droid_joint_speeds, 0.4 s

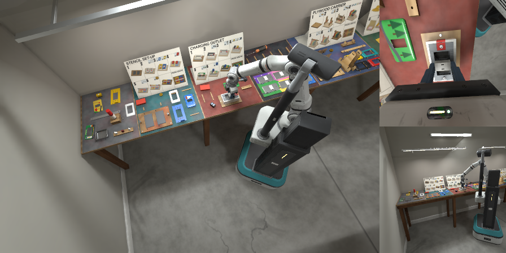R joints -84 19 114 -1 48 136, 111 460 57, 1 0 -100, -78 -62 0, 40. Torso joints 372. Base. Camera -715 314 1226, 36 25 -90, 40 -91 -9

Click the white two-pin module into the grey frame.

[0.00, 0.02, 0.01, 0.00, -0.03, 0.00, 0.73, 0.000, 0.000, 0.000, 0.000]
